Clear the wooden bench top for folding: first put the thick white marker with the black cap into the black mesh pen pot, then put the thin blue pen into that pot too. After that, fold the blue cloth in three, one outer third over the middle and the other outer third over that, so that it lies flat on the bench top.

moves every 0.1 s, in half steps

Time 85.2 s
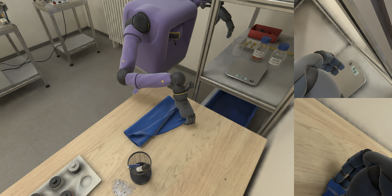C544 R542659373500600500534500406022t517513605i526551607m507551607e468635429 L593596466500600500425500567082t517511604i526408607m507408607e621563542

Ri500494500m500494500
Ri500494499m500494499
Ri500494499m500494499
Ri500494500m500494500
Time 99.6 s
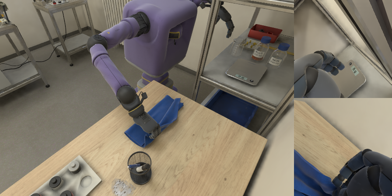C544 R502649350514598489568482429000t517525605i526539606m507539606e439593430 L593596466500600500425500567082t517511604i526408607m507408607e621563542

R441500536486512479500e418612572
R430514533484514477500e436620579
R433526528485514481500
R450528522488510485500
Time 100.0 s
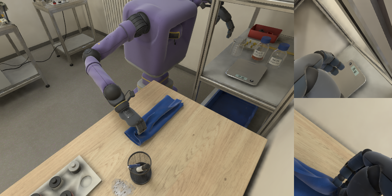C544 R489652355527593476556464425000t517525605i526539606m507539606e425617446 L593596466500600500425500567082t517511604i526408607m507408607e621563542

R466522513494506491500
R481514507497504495500
R491504505
R495500503499500498500
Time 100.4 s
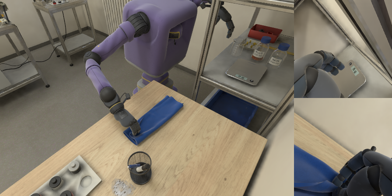C544 R484655357531591472552459425000t516525605i526539606m507539606e423622451 L593596465500600500425500567082t517511604i526408607m507408607e621563542

R499498502
hold
Rt503526490i500484489m500491495
Rt502516495i500496496m500502499
Rt500493501i500520502m500523502
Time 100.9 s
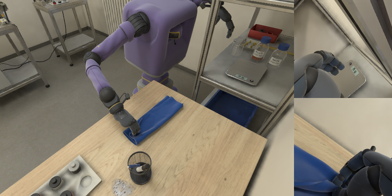C544 R484656356532591472552459425000t516526605i526540606m507540606e423623451 L593596466500600500425500567082t517511604i526408607m507408607e621563542

Rt500477501i500535501m500533502
Rt500473500i500532500m500536499
Rt500477499i500522498m500522498
Rt500482497i500510498
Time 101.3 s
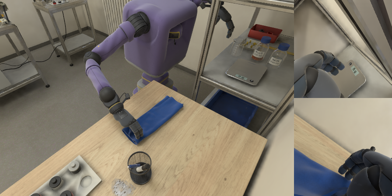C544 R484655356532590472552458425052t517508606i526575607m507575607e423622451 L593596466500600500425500567082t517511604i526408607m507408607e621563542

Rt500486498
Rt500488498i500501500m500501500
Rt500490498
hold
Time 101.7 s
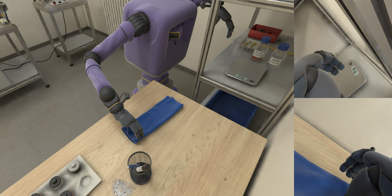C544 R484654356532591472552459425063t517500605i526579606m507579606e423622451 L593596466500600500425500567082t517511604i526408607m507408607e621563542

Rt500492499
hold
Rt499494499
R498504507
R496498507t499495499
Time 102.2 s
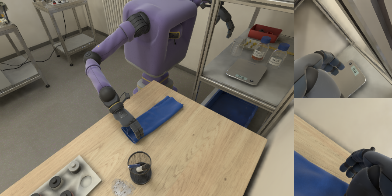C544 R484654356531591472552459425064t517499604i526579606m507579606e423622451 L593596466500600500425500567082t517511604i526408607m507408607e621563542

R494488508t499496499
R490470511t499498500
R490450515501500502500t500501500
R487428520503500505500t500504501
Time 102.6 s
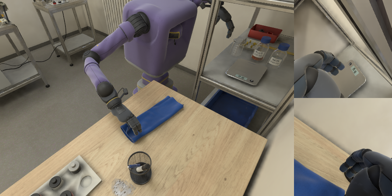C544 R482647359530591473552460425066t516497604i526579606m507579606e421622453 L593596465500600500425500567082t517511604i526408607m507408607e621563542

R484412525506500507500t500505501
R482404526509502510500t500504501
R482402527511502511500
R483402529514500513500
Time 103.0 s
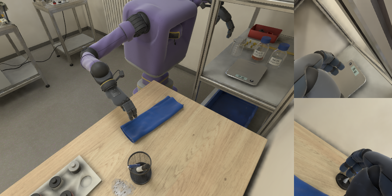C544 R478628364523595479554470422062t516501605i526579606m507579606e420618453 L593596466500600500425500567082t517511604i526408607m507408607e621563542

R481410530514500515500
R477430537515500517500
R472456543518502520500
R471484545520502522500
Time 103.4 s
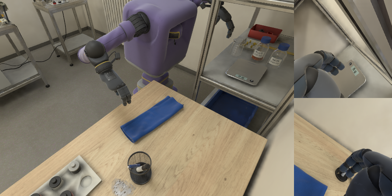C544 R472616372510599491556487418062t517501605i526579606m507579606e420613450 L593596466500600500425500567082t517511604i526408607m507408607e621563542

R474504542518500520500
R480510532512500515500e493492506
R487506522508500508500
hold
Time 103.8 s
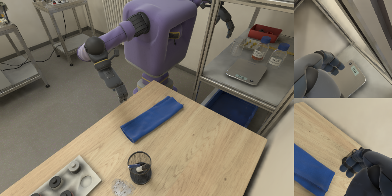C544 R468618378500600500557500418062t517501605i526579606m507579606e419611451 L593596466500600500425500567082t517511604i526408607m507408607e621564542

hold
R499496502501500502500
hold
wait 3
R501498502
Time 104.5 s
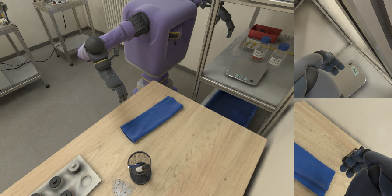C544 R468618378500600500557500418062t517501605i526579606m507579606e419611451 L593596465500600500425500567082t517511604i526408607m507408607e621564542

R502498501
hold
hold
hold
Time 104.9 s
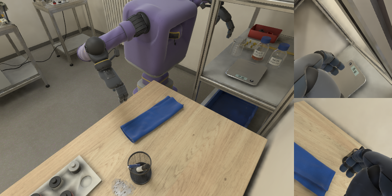C544 R468618378500600500557500418062t517501605i526579606m507579606e419611451 L593596465500600500425500567082t517511604i526408607m507408607e621564542

hold
hold
hold
hold
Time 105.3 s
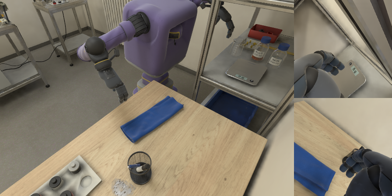C544 R468618378500600500557500418062t517501605i526579606m507579606e419611451 L593596466500600500425500567082t517511604i526408607m507408607e621564542

hold
hold
hold
hold
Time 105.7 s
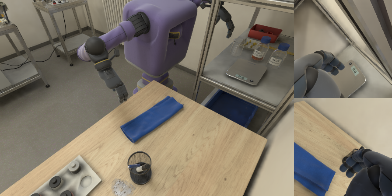C544 R468618378500600500557500418062t517501605i526579606m507579606e419611451 L593596466500600500425500567082t517511604i526408607m507408607e621564542

done
